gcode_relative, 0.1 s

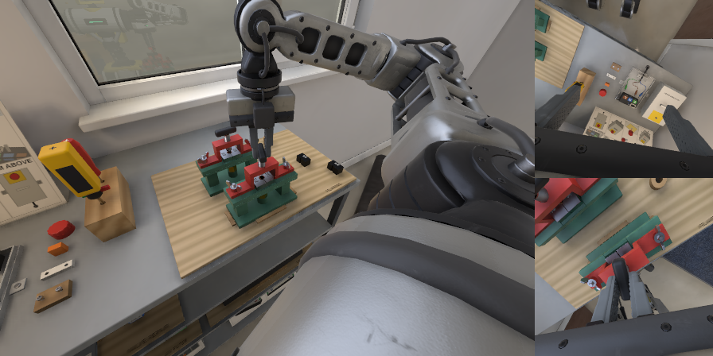R 326 -297 188, 0 0 -100, -61 -79 0, 15. L 405 161 505, 0 0 -100, 0 100 0, 110. Base. Head -48 44. Camera 95 -61 426, 49 -53 -69, -74 -67 0

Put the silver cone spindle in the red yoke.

T1 G91 G1 X1.0 Y-0.1 Z-0.1 A-0.1 B-0.1 C-10.2 S0.0
